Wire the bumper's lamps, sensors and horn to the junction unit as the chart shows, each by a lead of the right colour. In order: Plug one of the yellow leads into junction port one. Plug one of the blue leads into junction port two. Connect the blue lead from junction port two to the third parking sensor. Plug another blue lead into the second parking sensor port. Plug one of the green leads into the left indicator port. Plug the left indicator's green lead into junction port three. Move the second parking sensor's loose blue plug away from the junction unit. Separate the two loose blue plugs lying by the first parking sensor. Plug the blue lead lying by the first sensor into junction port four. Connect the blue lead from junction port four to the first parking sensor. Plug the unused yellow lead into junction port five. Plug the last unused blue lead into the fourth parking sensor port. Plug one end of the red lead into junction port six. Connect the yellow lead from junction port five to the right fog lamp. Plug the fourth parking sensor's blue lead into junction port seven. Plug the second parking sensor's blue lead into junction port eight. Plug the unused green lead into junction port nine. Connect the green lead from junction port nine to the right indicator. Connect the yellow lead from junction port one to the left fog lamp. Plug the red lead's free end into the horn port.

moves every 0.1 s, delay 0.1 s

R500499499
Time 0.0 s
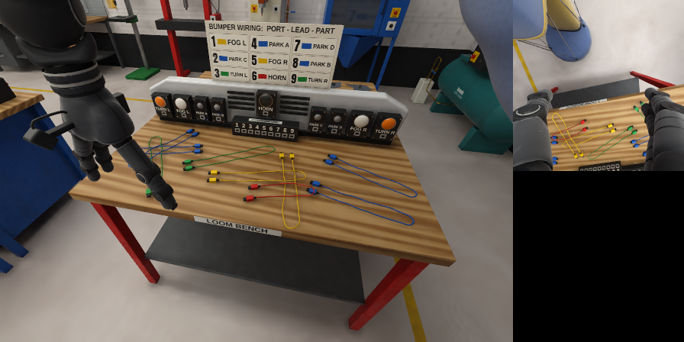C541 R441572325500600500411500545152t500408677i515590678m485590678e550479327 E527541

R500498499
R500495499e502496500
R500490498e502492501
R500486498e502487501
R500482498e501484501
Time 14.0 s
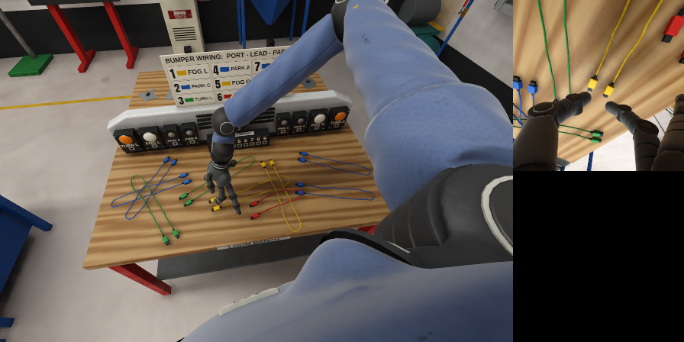C553 R458702376478597491569509428076t500476677i515626655m485523679e559548404 E470553

R507511510e522525496
R500502503501499501500e506508498
hold
hold
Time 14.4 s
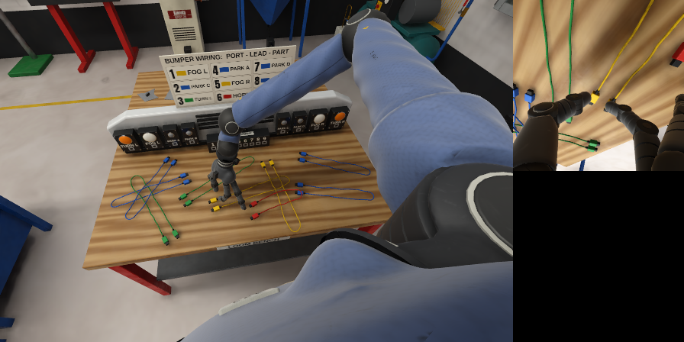C553 R460707380478597489573509432076t500476677i515626655m485523679e568560402 E470553

hold
R501498499
hold
R499498498
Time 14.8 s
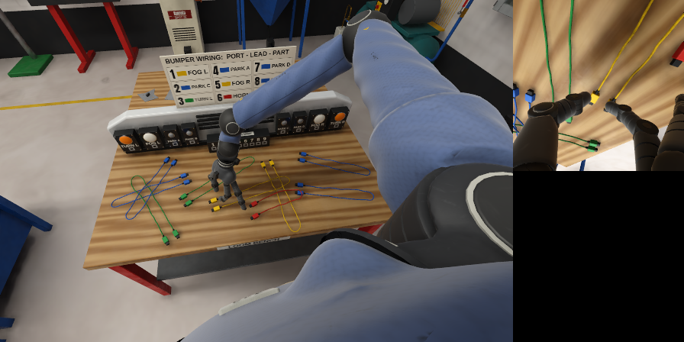C553 R461707380478597490573510432076t500476677i515626655m485523679e569561402 E470553

R498498498
hold
hold
hold
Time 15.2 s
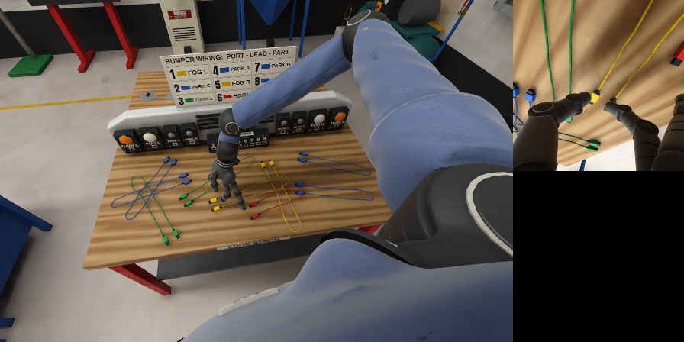C553 R460707380478597490573510432076t500476677i515626655m485523679e568561403 E470553

R499499500500499500500
R498500500
hold
hold
R499498499
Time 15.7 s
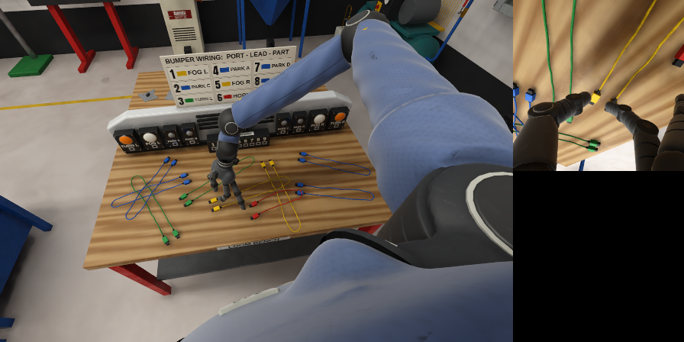C553 R460707380478597489573509433076t500476677i515626655m485523679e568561403 E470553

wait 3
R499499498
R499500498
hold
hold
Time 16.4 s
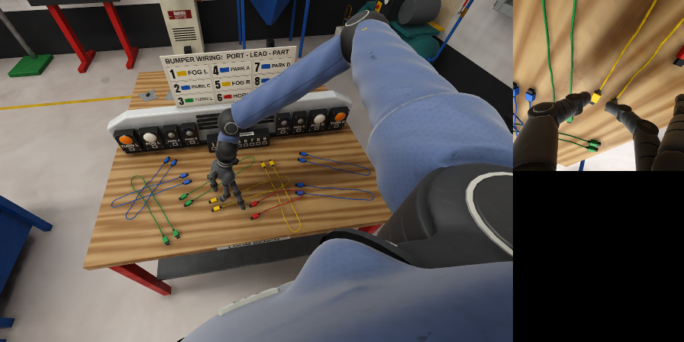C553 R460707380478597489573509433076t500476677i515626655m485523679e568561403 E470553

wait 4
R499498498
R499498498501500499500
hold
hold
R500499499
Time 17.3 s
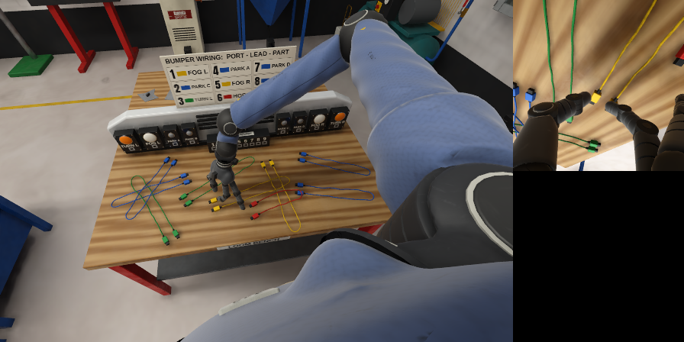C553 R459707380478597490573509433076t500476677i515626655m485523679e567561403 E470553

hold
hold
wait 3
R489501496
R480502494500501500500
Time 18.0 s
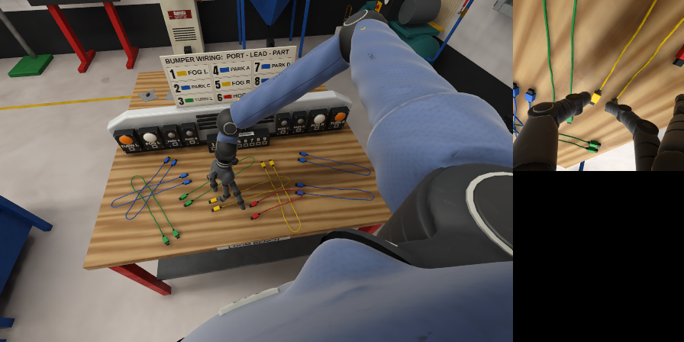C553 R460707380479597490573509433076t500476677i515626655m485523679e567561403 E470553

R483501495
hold
R499499499500500501500
hold
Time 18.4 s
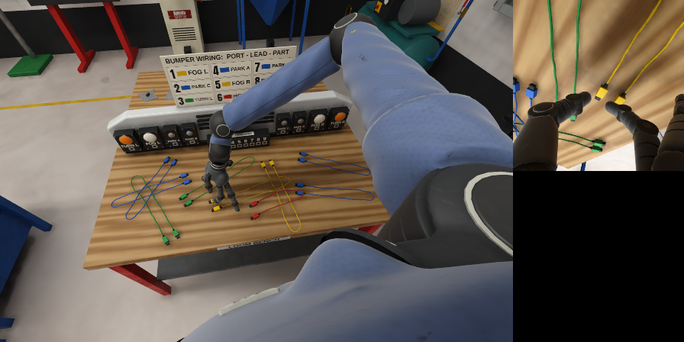C553 R454708379479597490573509432076t500476677i515626655m485523679e562562403 E470553

hold
R502506497500499500500
R504514496500498500500
R504516496500498500500
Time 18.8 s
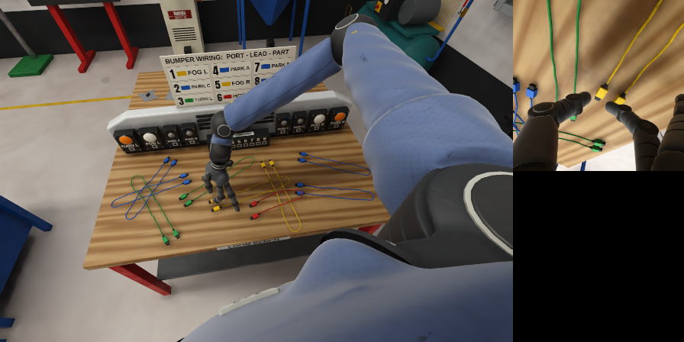C553 R454709379478597490573510433076t500476677i515626655m485523679e562563403 E470553

R502514497e496506500
R501511498e495505500
R500507499e498505500
R500503499e500506499
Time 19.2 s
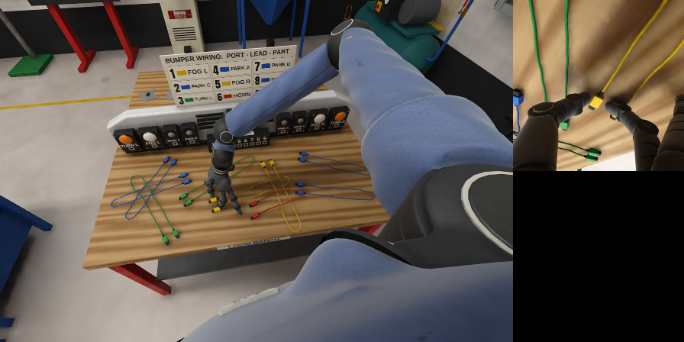C553 R456715378478597489574509434076t500476677i515626655m485522678e560566403 E470553

hold
Rt500501499
Rt500502499m500502501
R500502500t500503499m500503502
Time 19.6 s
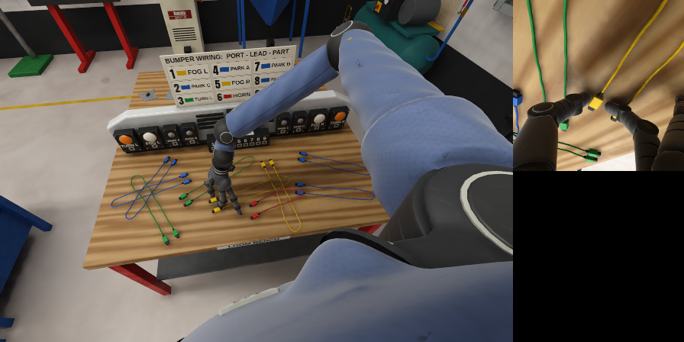C553 R455716378478597489575509434075t500476676i515626655m485522677e561566403 E470553

R499500500
R500499500m500504503
R500499499t500499501
Rt500498501
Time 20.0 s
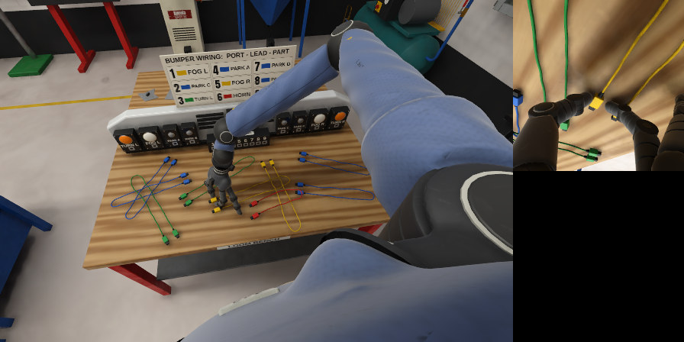C553 R456715378478597489574509434073t500478676i515626655m485523679e561566403 E470553

hold
Rm500504501
Rt500507500m500498500
Rm500490499
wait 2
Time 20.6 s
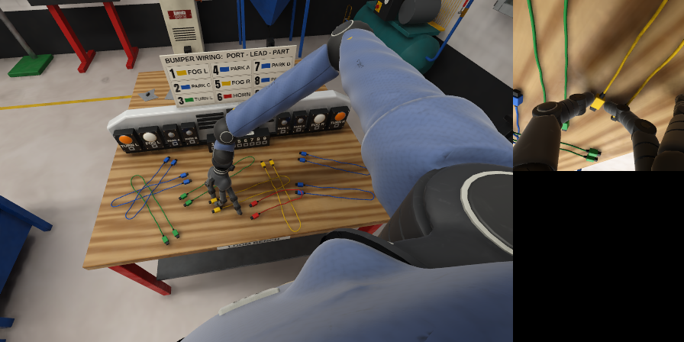C553 R456715378478597489574509434067t500482677i515626655m485518679e561566403 E470553

Rt500503500m500494499
Rt500505500m500493499
Rt500506499
Rt500507498
Rt500507497
Rt500507496
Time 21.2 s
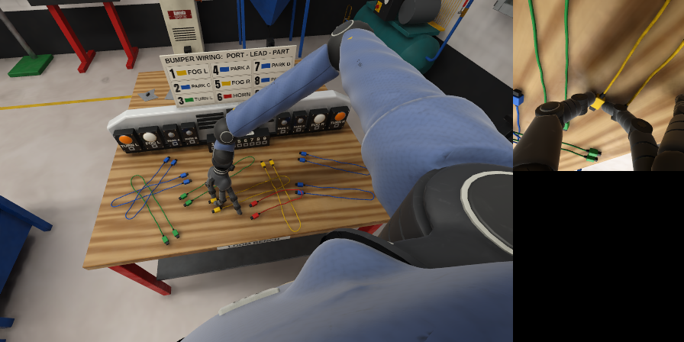C553 R456715378478597489574510434065t500483678i515626655m485516680e561566403 E470553

Rt500507496
hold
hold
R500491499
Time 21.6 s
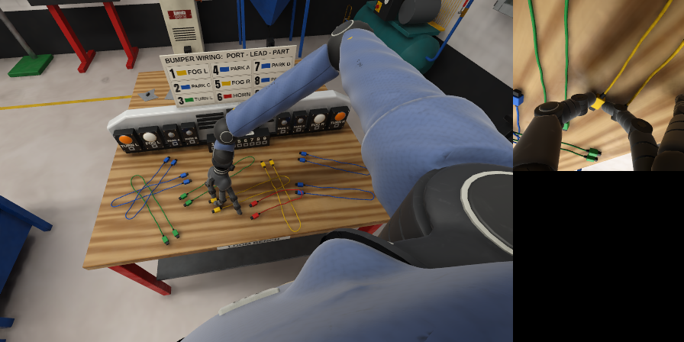C553 R456715378478597489574509434064t500484676i515626655m485516680e561566403 E470553

R500482499
R499476498t500499501
R500477497t500498502
R500486498t500498503
